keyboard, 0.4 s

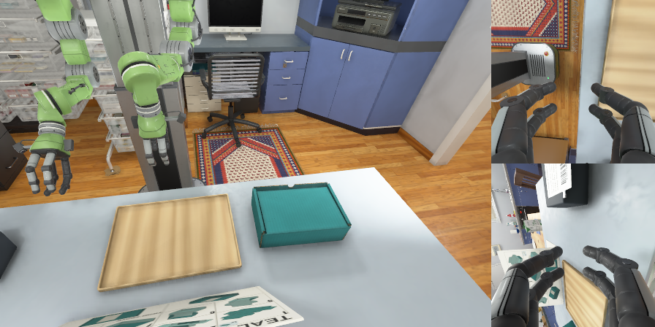R -497 505 451, 16 58 -80, -11 82 57, 29, tips 19 -22 146, 18 22 146, -18 22 147, -18 -22 147. L -235 477 581, -1 100 7, 20 7 -98, 50, tips 18 34 147, 18 -33 147, -18 -33 147, -18 33 147. Base. Camera 1500, 3 65 76, 100 -5 0

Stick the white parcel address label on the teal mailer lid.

R> d6 w1 x1 L> d5 f2 w1 B -23 -80 0.2
